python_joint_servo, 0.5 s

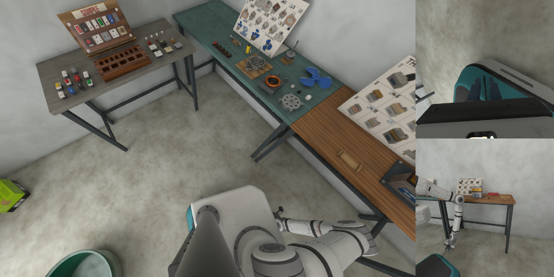R joints 8 110 89 -87 -25 50, 291 61 298, -21 45 -87, 36 -79 -50, 18. Torso joints 455. Base. Head 74 66. Camera -60 208 1463, 11 39 -91, 96 -27 0
arm.servo_j([0.142, 1.915, 1.553, -1.526, -0.432, 0.878])
arm.gripper.move(0.018)
torso.move(0.455)
base.move(0.000, 0.000, 0.000)
head.move(1.299, 1.149)

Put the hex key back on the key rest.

arm.servo_j([0.100, 1.966, 1.491, -1.507, -0.446, 0.901])
arm.gripper.move(0.016)
head.move(1.296, 1.149)
